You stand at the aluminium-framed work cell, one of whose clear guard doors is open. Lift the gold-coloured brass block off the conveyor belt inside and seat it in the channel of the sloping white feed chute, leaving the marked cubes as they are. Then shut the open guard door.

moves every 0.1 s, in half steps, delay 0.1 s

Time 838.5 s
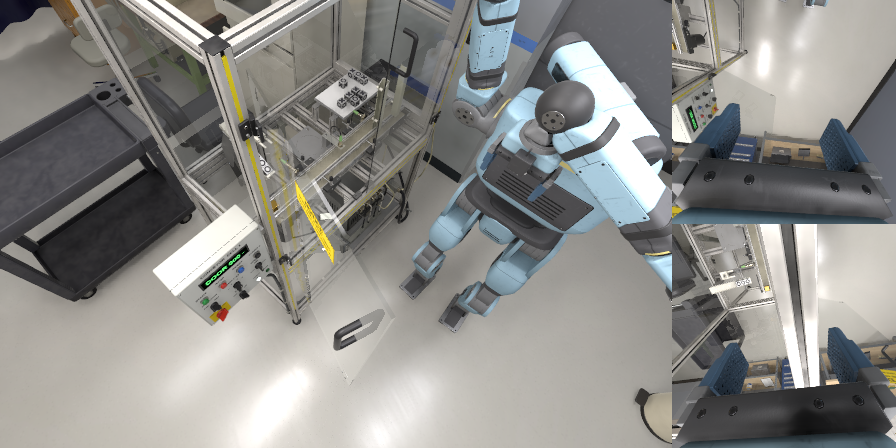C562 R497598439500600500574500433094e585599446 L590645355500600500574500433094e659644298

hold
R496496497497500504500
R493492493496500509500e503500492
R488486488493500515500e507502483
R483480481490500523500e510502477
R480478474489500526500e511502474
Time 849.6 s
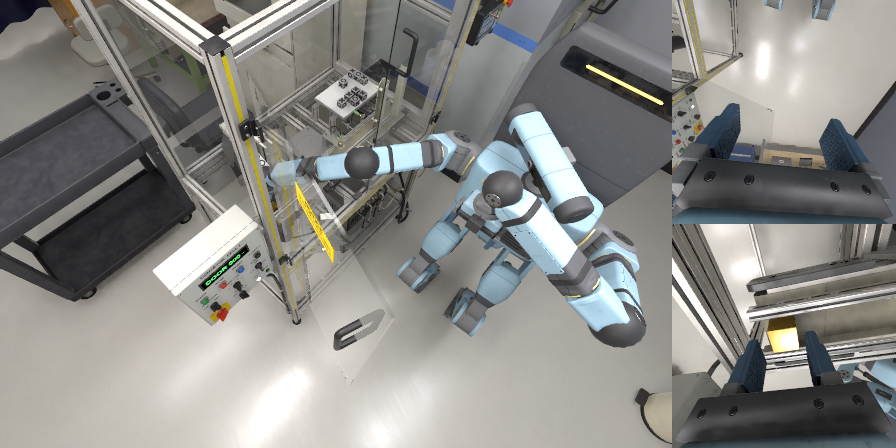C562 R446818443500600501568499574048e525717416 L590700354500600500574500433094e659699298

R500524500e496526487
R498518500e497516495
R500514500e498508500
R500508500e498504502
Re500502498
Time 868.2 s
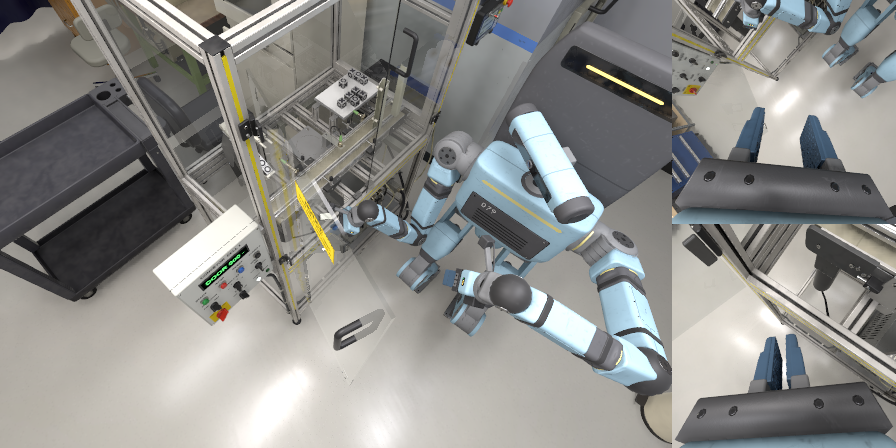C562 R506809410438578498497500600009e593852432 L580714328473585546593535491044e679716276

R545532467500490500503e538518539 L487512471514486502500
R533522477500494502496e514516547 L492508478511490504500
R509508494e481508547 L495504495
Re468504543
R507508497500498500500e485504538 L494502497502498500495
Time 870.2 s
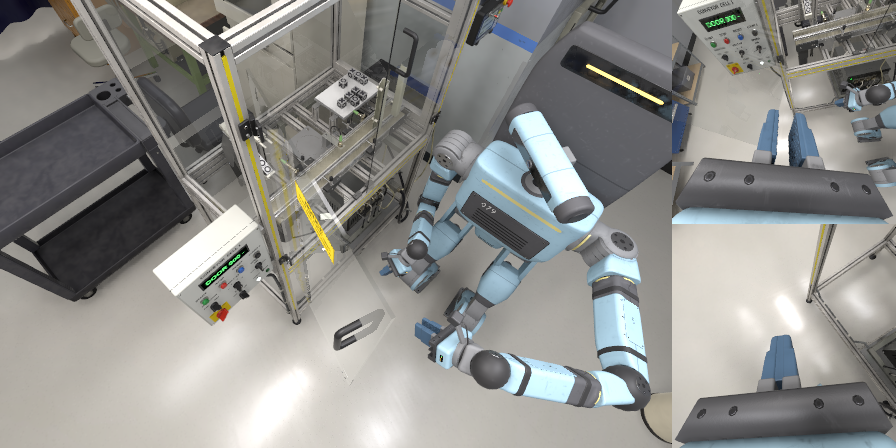C562 R560847378440576475461499592000e617858474 L557728300434548558575533557011e681740269

R565540467498486500500e467498527 L464518463517480505500
R565540469500488500500e466498518 L462518463517482505500
R568538470500488500500e457498513 L462516463520482504497
R568538470498486500500e444498506 L462516461519482506500
R567540469498486500500e440498497 L460518460517482505500
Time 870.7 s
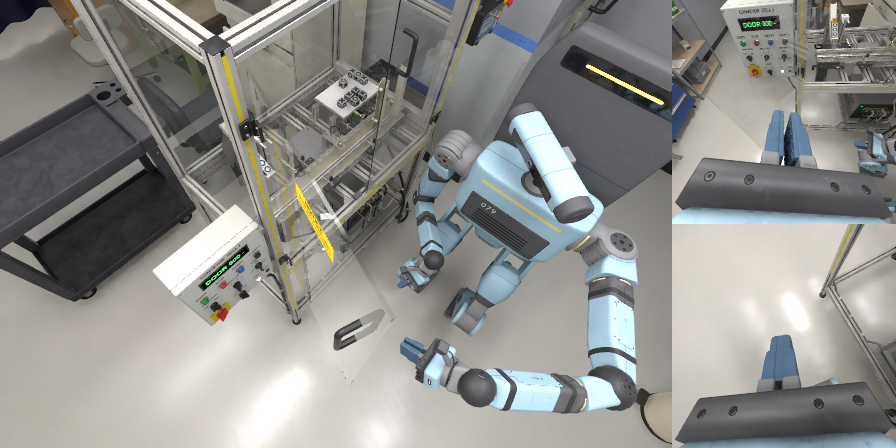C562 R579857369442575467450500587000e606857478 L546732289423535553562524575006e677747269

R567540469500488500500e444496486 L459518458517482505500
R567538469500488500500e445496476 L459518458517482505500
R568538472500488500500e448496470 L459518458519480506500
R568538472498488500500e463498467 L459518458519480506494
R566536471498488500500e474498463 L460516460518482503500
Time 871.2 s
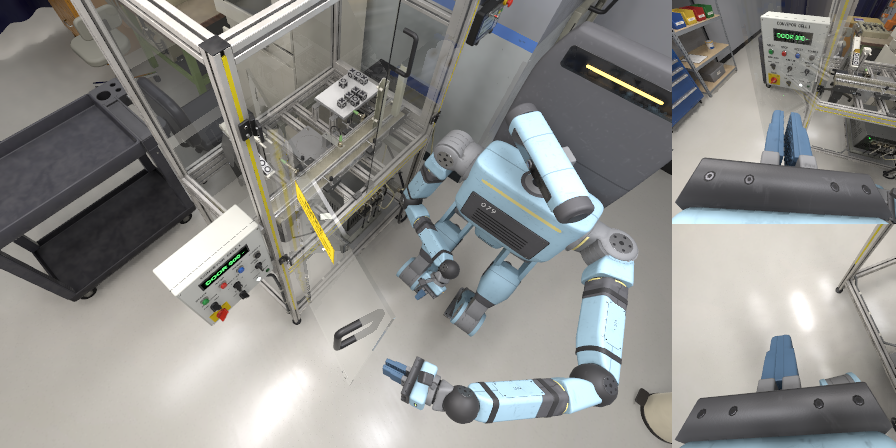C562 R598868361446574460440500580000e593857472 L535737278413522544547512588006e670753272

R564534473500488500500e479498460 L464514463514484502500
R555530475500490500500e482498462 L469512470511488504500
R544524480500492500500e488498467 L474510475509490504500
R533516486500494500500e489498474 L481508480508490501500
R522510490500496500500e495500483 L488504488506494501500
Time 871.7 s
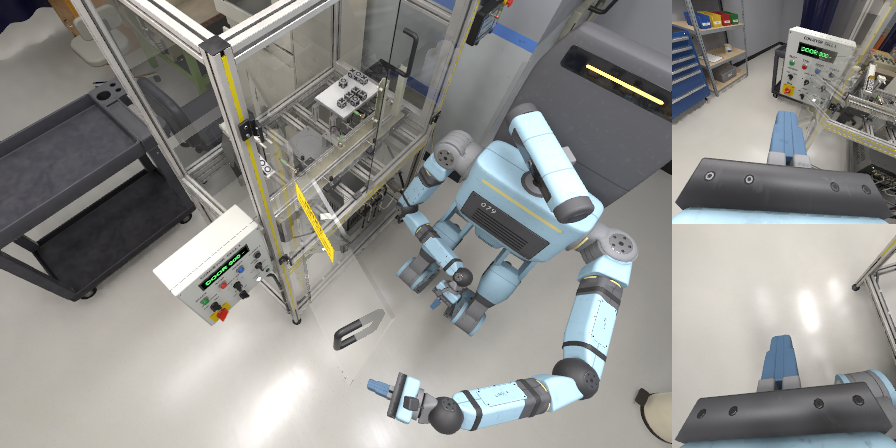C562 R613876354449573455433500574000e589856462 L526741269407515535535502594000e663756276

R511506496 L495502495
hold
hold
L489502504
L476504510
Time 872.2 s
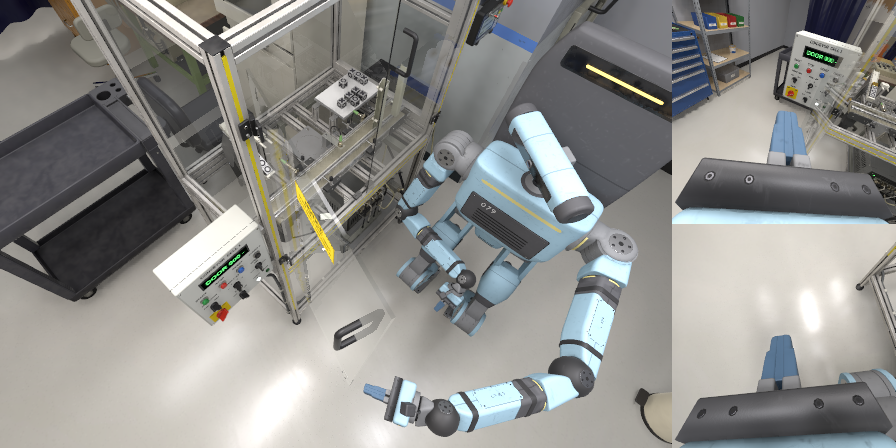C562 R615878354450573454432499574000e590856461 L525741268407514533534500594000e662757277

L461506515
L452506520
L447506523
L447506523
L452508520500498500500
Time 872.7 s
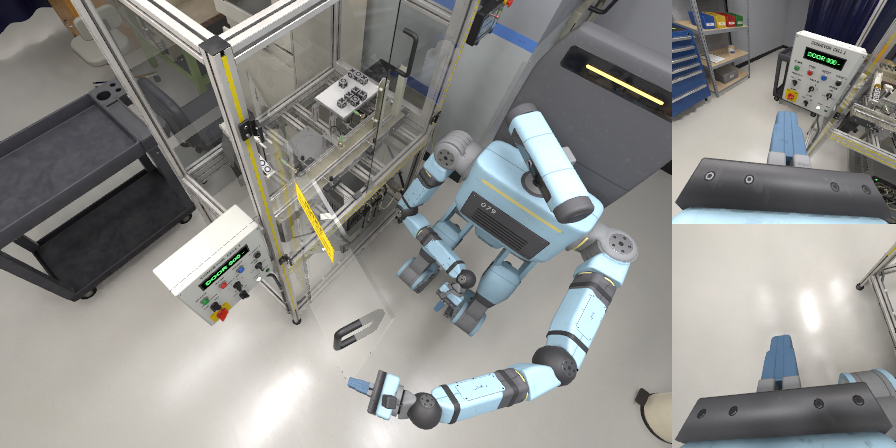C562 R615877354450573454432500574000e590856461 L513743273407514534534500594000e648755287

L465508516
L497502516500500500500
L525500517
L532500512500502500500
L525500511
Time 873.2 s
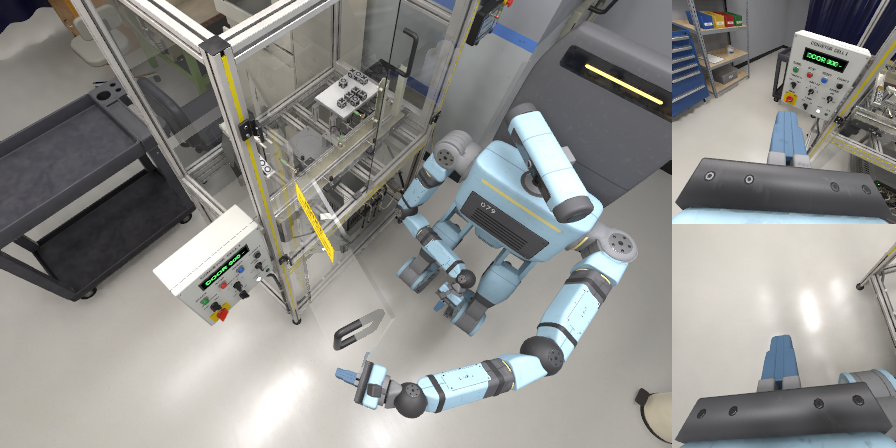C562 R615877354450573454432500574000e590856461 L510744278407514534534500594000e649756286

L520500512498504498500
L522502514
L528500515500504498500
L533500518500504498500
L537500521498504498500
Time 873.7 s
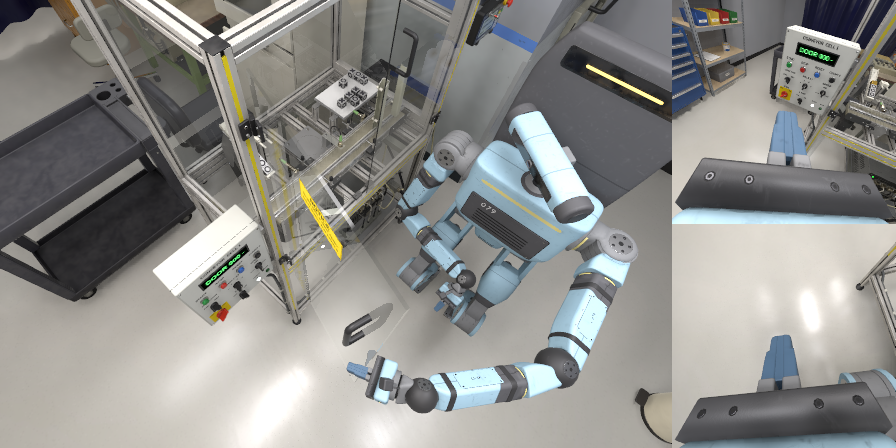C562 R615877354450573454432500574000e590856461 L517744281408516536537500593000e658757280

L542502526498506498500
L546502529499508496500
L547502531499508496500
L547498535498506498500
L548498537498506498500
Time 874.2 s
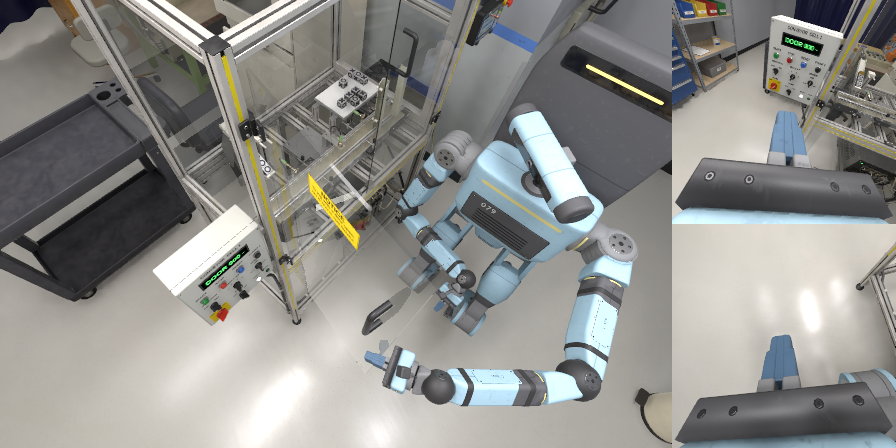C562 R615878354450573454432500574000e590856461 L529745289411519541542500591000e670756272

L548500539499508496500
L546500539499508496500
L542502540499508496500e533484486
L541502542499508496500e533480488
L541500542498508498500
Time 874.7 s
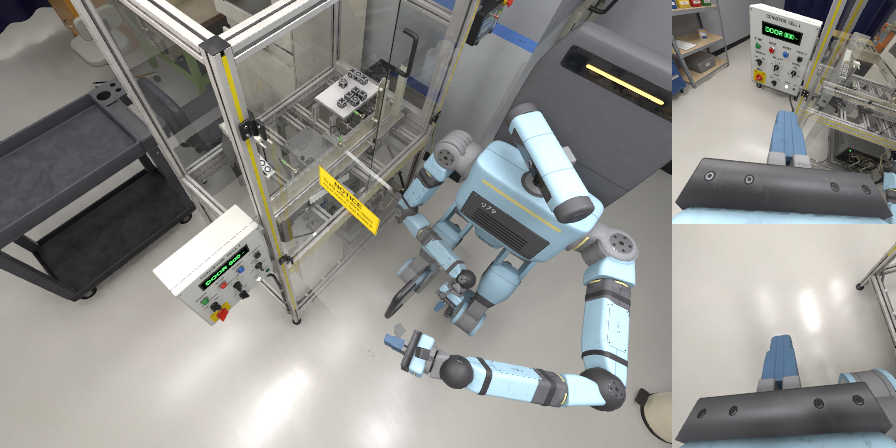C562 R615877354450573454432500574000e590856461 L542745300414523546547500588000e681752268

L541502542498508498500
L541500544499508496500
L538500548497506495500
L536500549496506497500
L536500549498508498500
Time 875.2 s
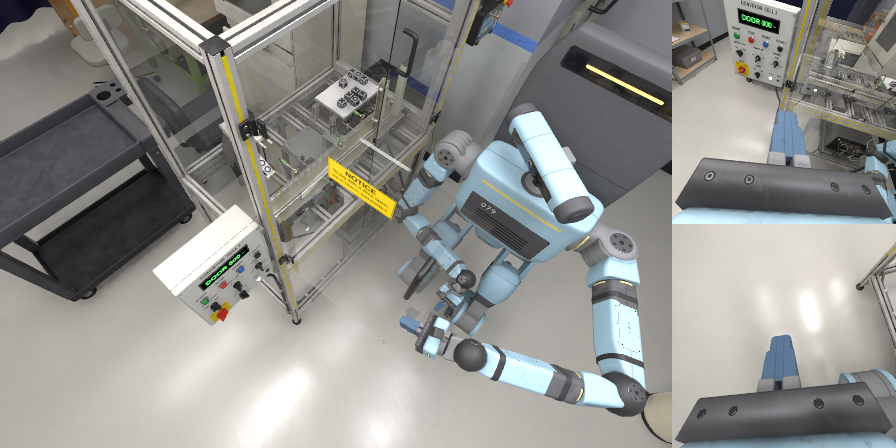C562 R615877354450573454432500574000e590856461 L553745312418526551553501585000e688747266

L534500547499508496500
L532500548499508496500
L530500550496508497500
L528502550496508497500
L526502547499506496500
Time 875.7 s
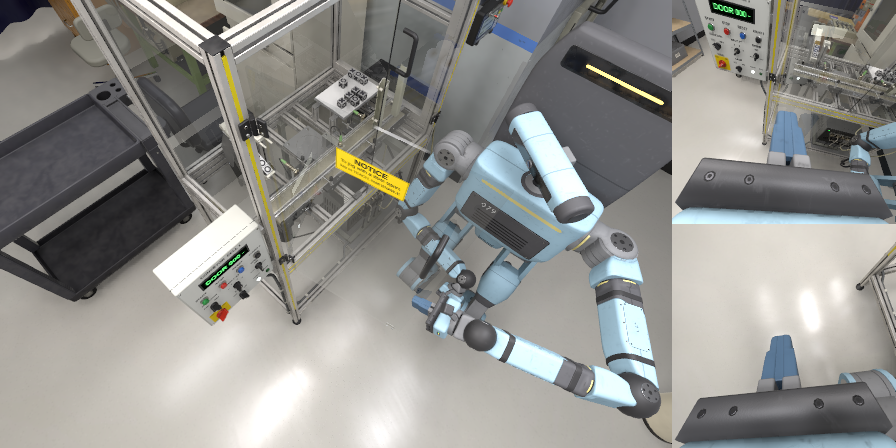C562 R615877354450573454432500574000e590856461 L562745326423530556559501581000e691743265

L523500543499506496500
L518500538498506498500e502478502
L514500533
L511500526498504498500
L509500520
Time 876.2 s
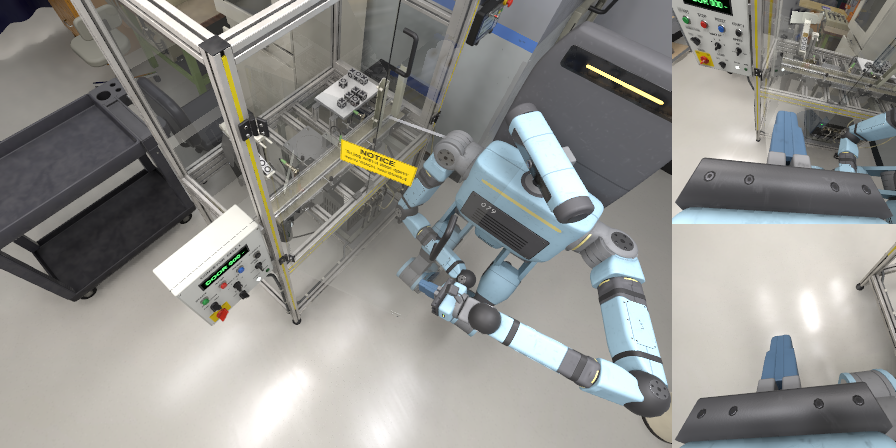C562 R615877354450573454432500574000e590856461 L567745337426532559562500578000e691737266

L505500515
L504500511500502500500
hold
hold
L500500500
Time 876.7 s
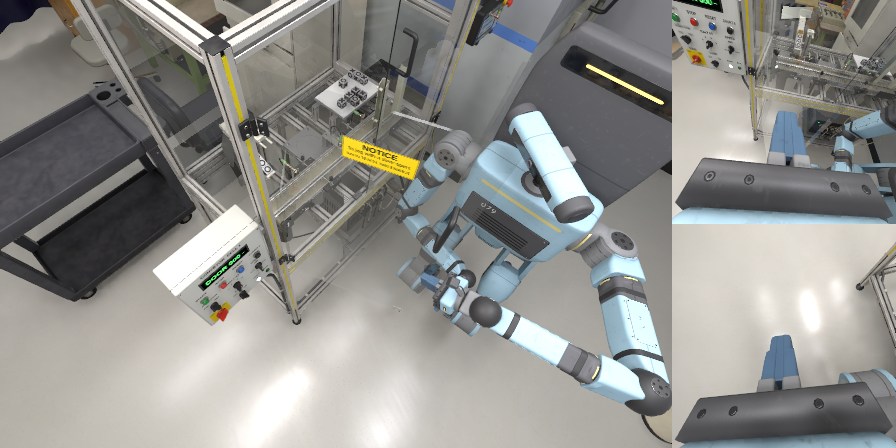C562 R615877354450573454432500574000e590856461 L569745340427533560564500577000e691736266

hold
L502500502
L504500509
L507500516498502500500
L511500528498504498500
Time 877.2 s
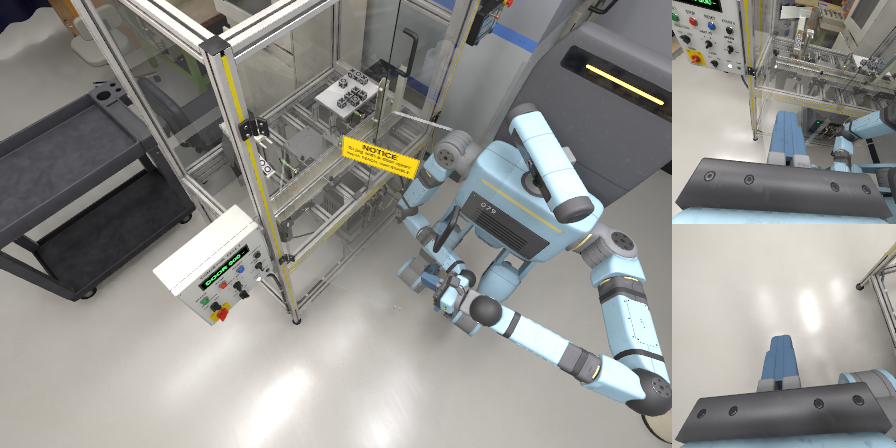C562 R615878354450573454432500574000e590856461 L569745342427533560564500577000e691735266

L514500537498506498500
L516500546496506497500
L515500550496506497500
L516500556498508498500
L516502560498508498500
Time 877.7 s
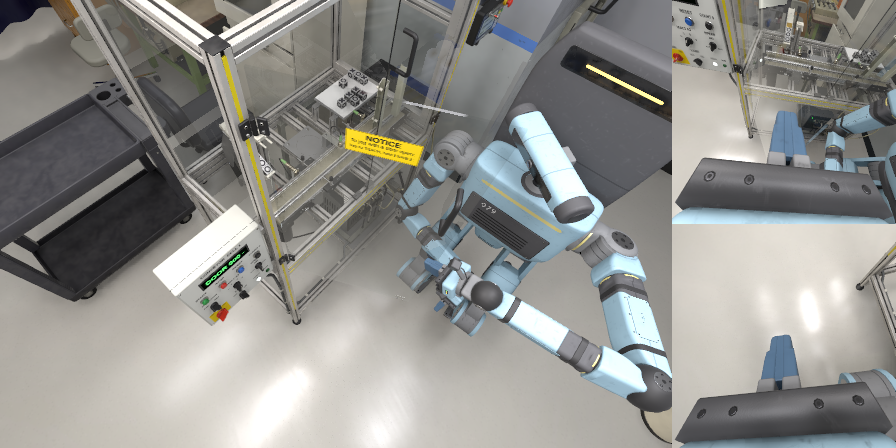C562 R615877354450573454432500574000e590856461 L574745354432536564568500573000e688728269

L516500560496508497500
L513500561496508497500
L509500561498508498500
L507500560498508498500
L505500560498508498500
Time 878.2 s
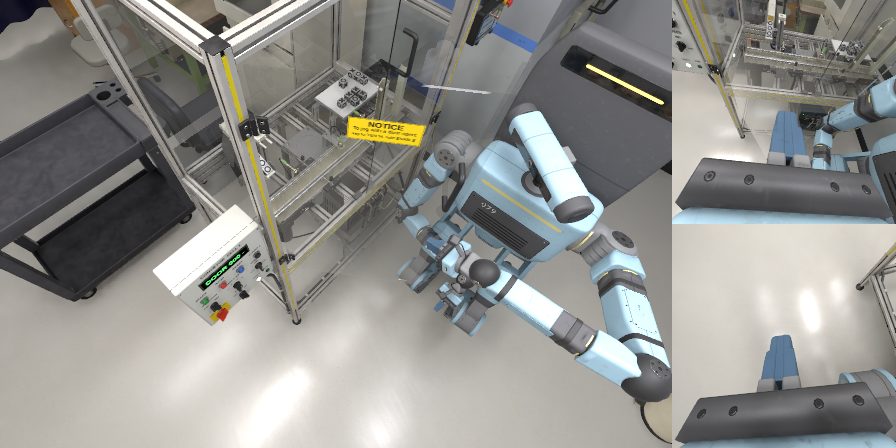C562 R615878354450573454432500574000e590856461 L577746371438539568574500568000e681719274

L505502562496508497500
L503502564496508497500
L500500565498508498500
L499500563498510498500
L497500562498508498500
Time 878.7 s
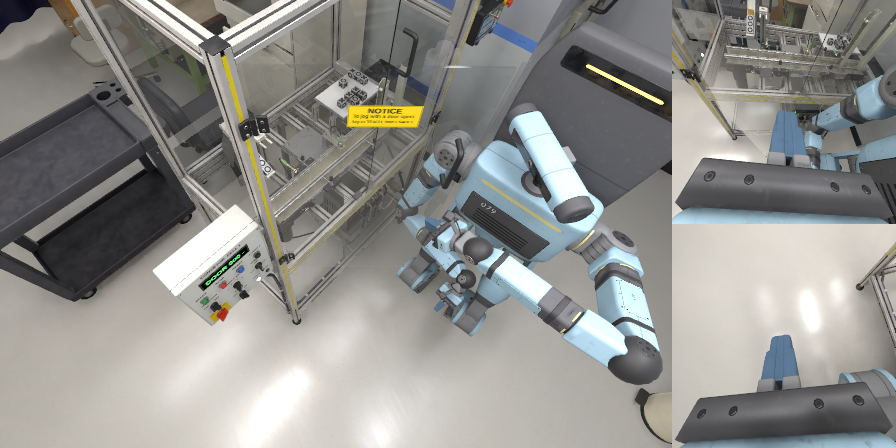C562 R615877354450573454432500574000e590856461 L577746389445542572579500561000e670712282

L493500562498508500500
L493500564496508499500
L491502563496508497500e458478543
L489500561498508498500
L487500561498508498500
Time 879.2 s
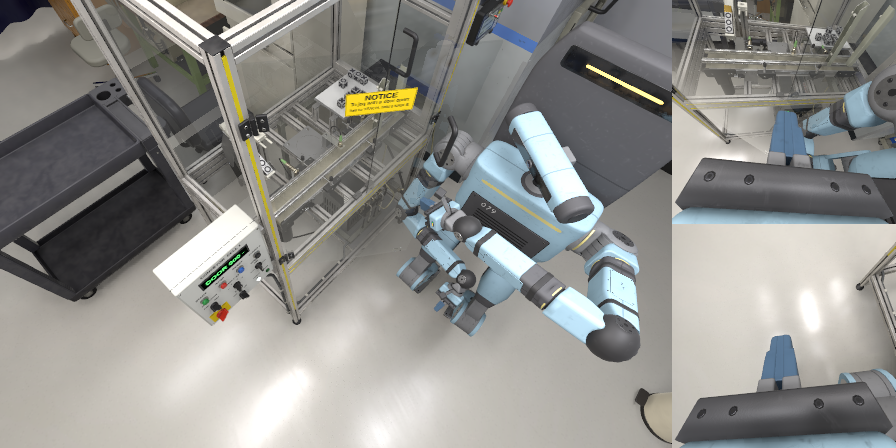C562 R615877354450573454432500574000e590856461 L575746406451545574583500555000e658706294

L487500561498508500500
L483500560498508500500
L481500560498508500500
L479502559496508497500
L479500557496506497500
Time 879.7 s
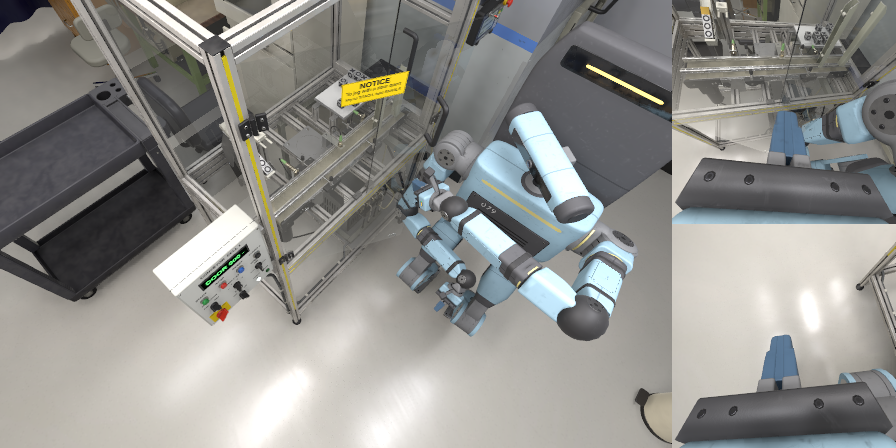C562 R615877354450573454432499574000e590856461 L570746423458548577588500548000e645708306

L480500555498506500500
L479500551498506500500
L480500543498506500500
L481500535500506500500
L485500528
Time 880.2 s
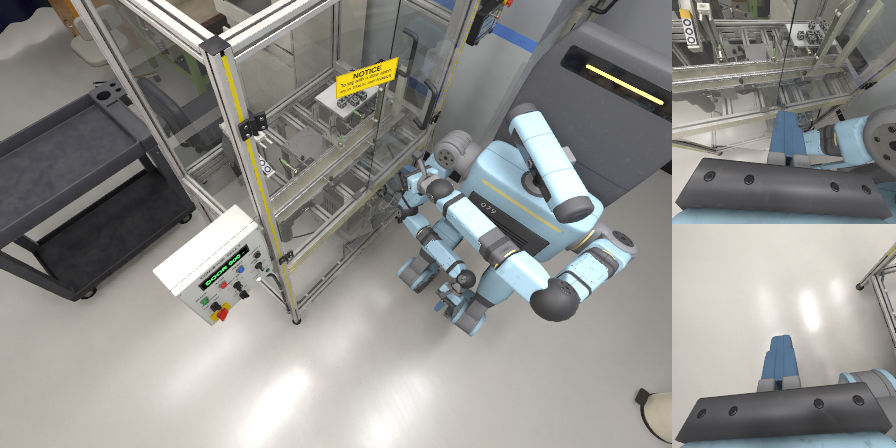C562 R615877354450573454432500574000e590856461 L564746436463550578590500543000e635712316

L488500522500500500500
L491500519
L491500515
L492500509
L495500505
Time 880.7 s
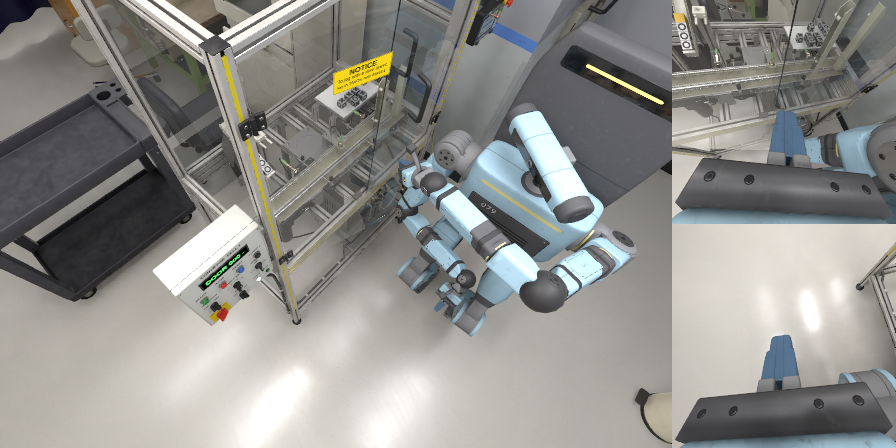C562 R615877354450573454432500574000e590856461 L561746441463550578590500543000e632713320

hold
hold
hold
L506500489500498500514
L512500476498498500510
L519500463498496500500
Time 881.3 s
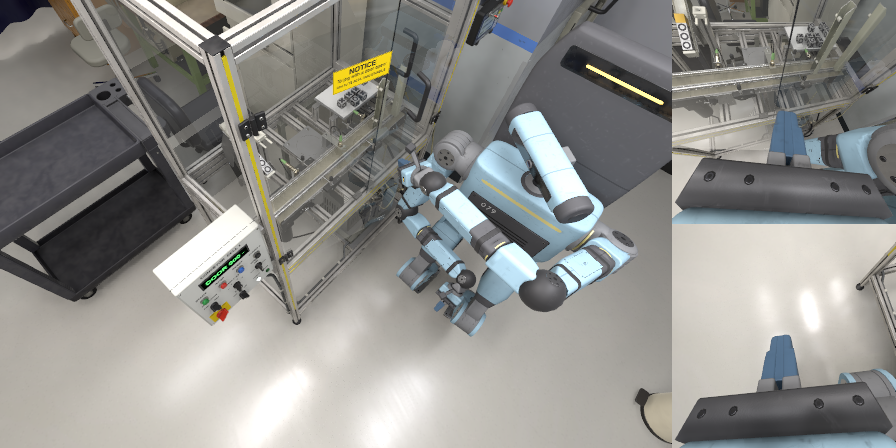C562 R615877354450573454432500574000e590856461 L562746440462550578590500544004e634711319

L525500452498496500504
L529500438496494497500
L533502429496492497512
L534502425496492497500
L534502425496492497508
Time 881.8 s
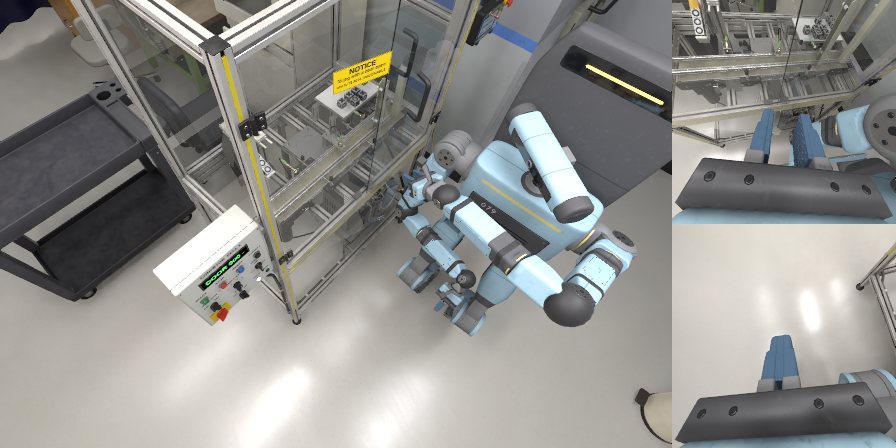C562 R615877354450573454432500574000e590856461 L570747424458553574587500549026e646705306

L536504427496492497500
L536506427496492497508
L536506427496492497500
L534506427496490497508
L534508427496490497500
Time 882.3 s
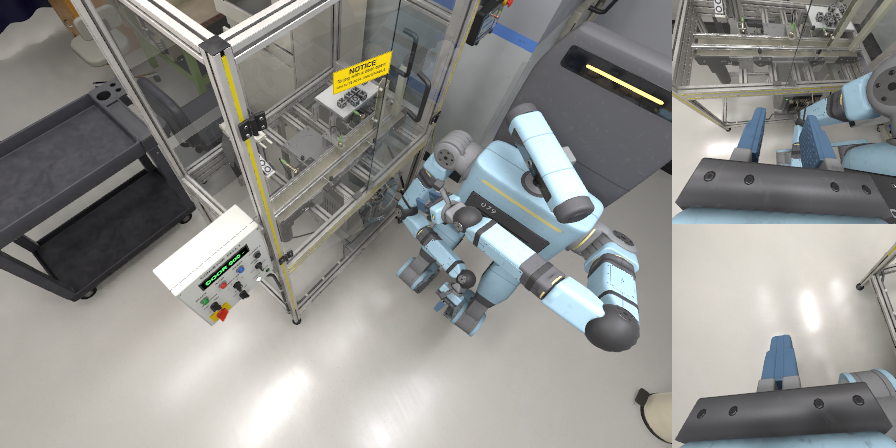C562 R615877354450573454432500574000e590856461 L580748403453556569583500556050e664701293

L536510427496490497508
L536512425496490497500e570500460
L534512423496490497507e570504462
L534514425496490497500e570508464
L534514427496490497508e569510466
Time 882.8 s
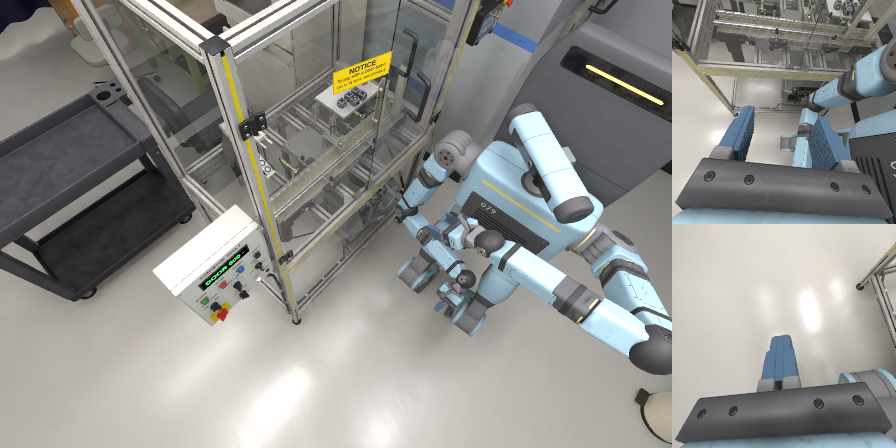C562 R615877354450573454432500574000e590856461 L590751382448558562577500564065e683702282

L534516427497490495500e569514468
L534518425497490495507e570516470
L534520425496490497500
L532520424498488498507
L532522426498488498500
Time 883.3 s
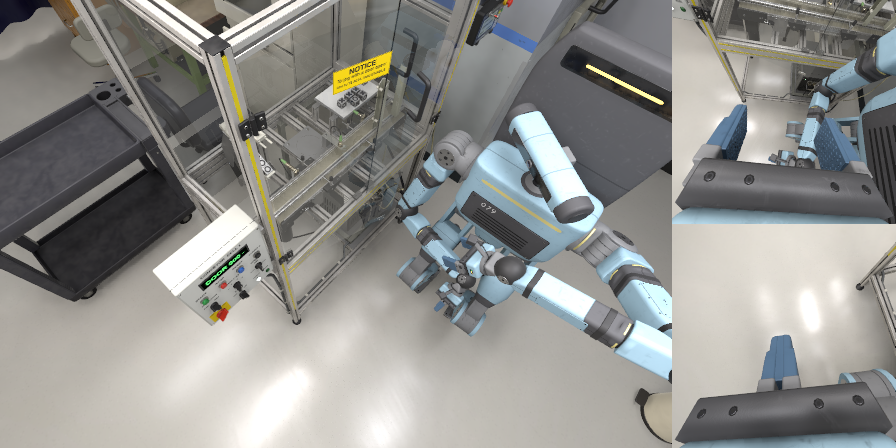C562 R615877354450573454432500574000e590856461 L599756361444561555570500572087e703707273

L531524428496488497505
L528522436496490497500
L524516447496492497500
L518512458498492498500
L513510472498494498500e529502499
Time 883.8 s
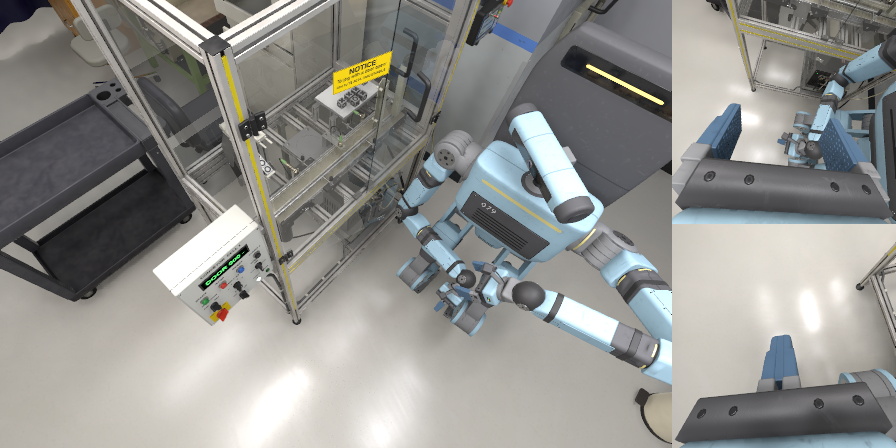C562 R615877354450573454432500574000e590856461 L607761343440564548562500578092e719713269

L507506485e512498502
hold
hold
hold
hold
R494496499498500502500
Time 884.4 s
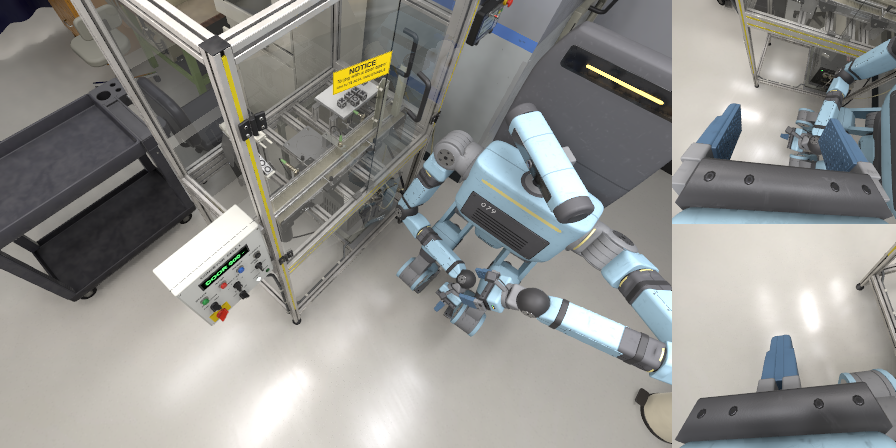C562 R615877354450573454432500574000e590856461 L608762341440565547561500579092e721713269

R476484496495506503500e501500504
R451470491491514506500e511502508
R424456492488522510500e516504513
R398446500487530514500e519504518
R374436512484536520500e525504521
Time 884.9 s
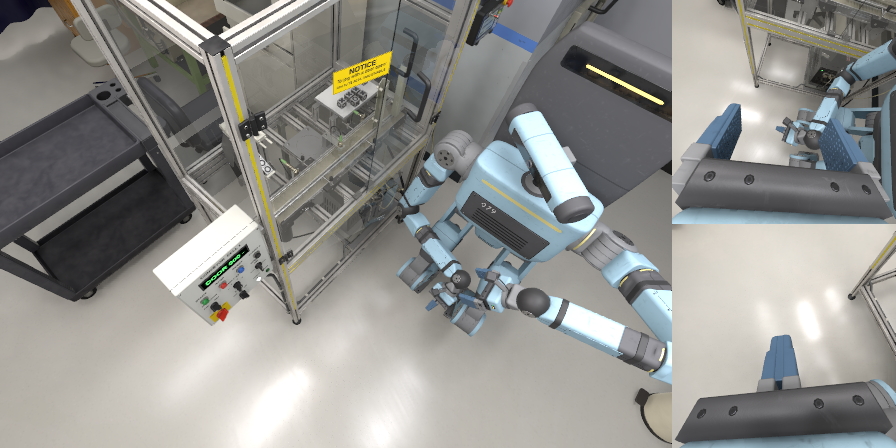C562 R599868352437565457445502583000e592857464 L608762341439565547561500579092e721713269

R356428531486542524500e528504525
R344422555487548528500e530504526
R339422581490554531500e533504528
R343424604494556533500e535502531
R358426625498556534500e533500530
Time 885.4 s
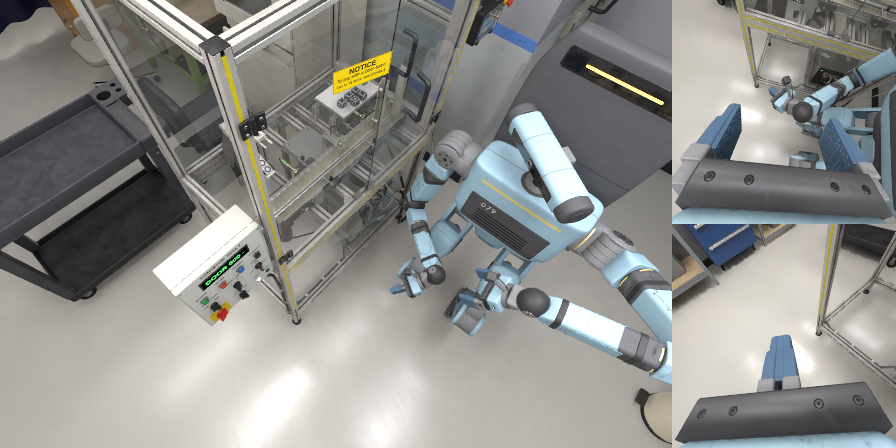C562 R556847370410541487487503599000e601858472 L608762341439564547561500579092e721713269

R375428638502554533500e531500530
R397434640505552531500e530500528
R421440632507548528500e526498523
R444450616510540524500e523498518
R463460595509532520500e520498516
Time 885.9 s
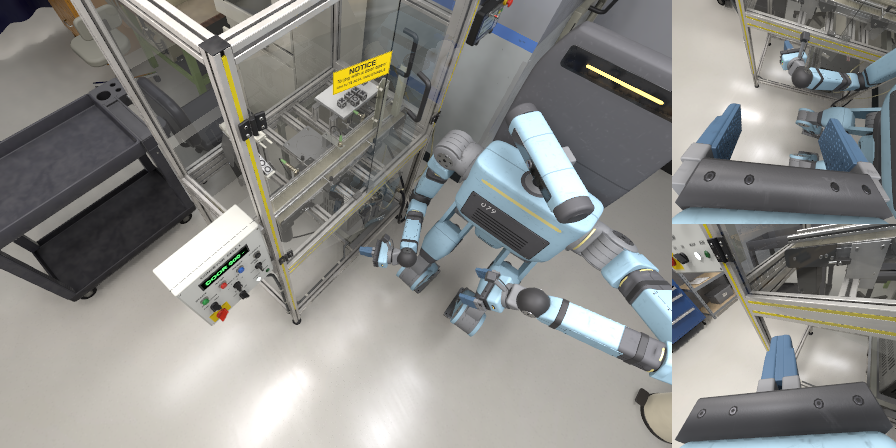C562 R530830406406516530531500595000e608857479 L608762341439565547561500579092e721713269

R478472567506524513500e512498510
R489484537503514507500e505500505
Re504500501
hold
R500500500
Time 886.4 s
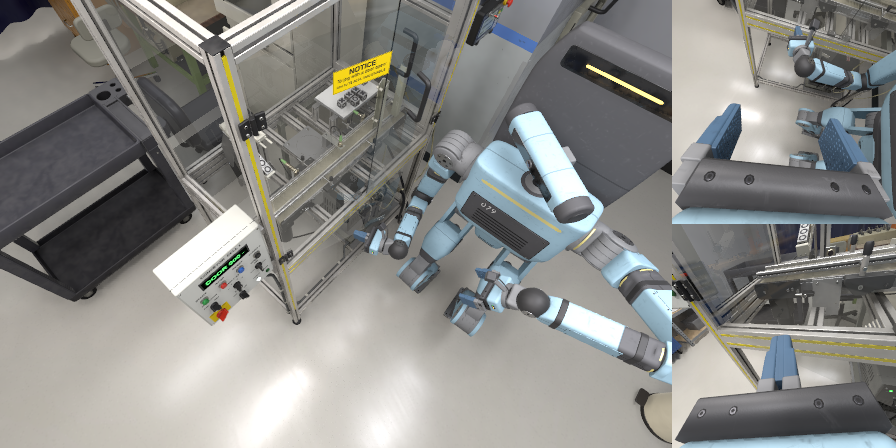C562 R527826415409509541541500591000e610857481 L608762341439565547561500579092e721713269

hold
R500500502
R497500508502502500500
R492500513500504500500
R489500516500504500500
R489500518500504500500
R491500519500506500500
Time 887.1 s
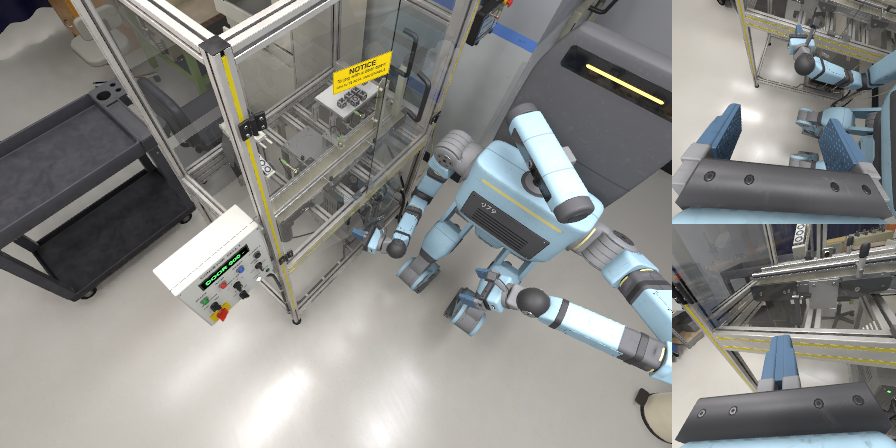C562 R525826418410509544544500590000e609857482 L608762341439565547561500579092e721713269

R491500515
R492500513500504500500
R491500515500504500500
R491500517500504500500
R489500516500504500500
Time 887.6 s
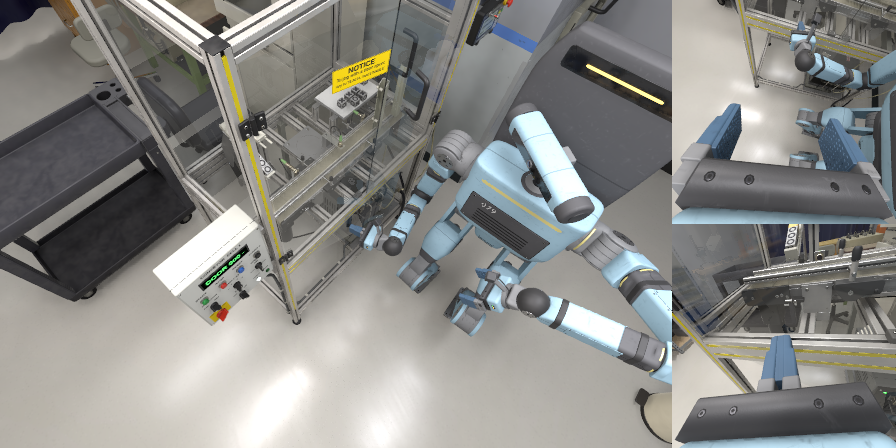C562 R523826422412509547548500588000e609856483 L608762341439565547561500579092e721713269

R487500518500504500500
R486500520500506500500e490500508
R486500522500506500500
R484500521500506500500
R484500520
